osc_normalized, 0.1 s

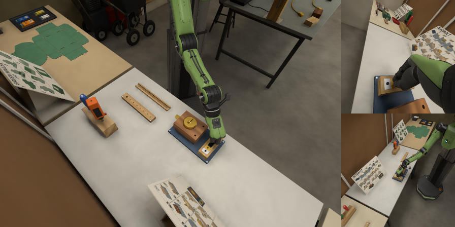R 675 -171 74, 2 3 -100, 100 -8 1, 0, tips 14 39 124, 23 48 125, 7 54 126, -10 41 63. Base. Camera 928 -480 806, -51 18 -84, 32 95 1

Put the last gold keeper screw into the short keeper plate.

[0.002, 0.002, -0.005, 0.000, 0.000, 0.000, 1.00, 0.000, 0.000, 0.000, 0.000, 0.000, 0.000, 0.000, 0.000, 0.000, 0.000, 0.000, 0.000, 0.000, 0.000, 0.000]
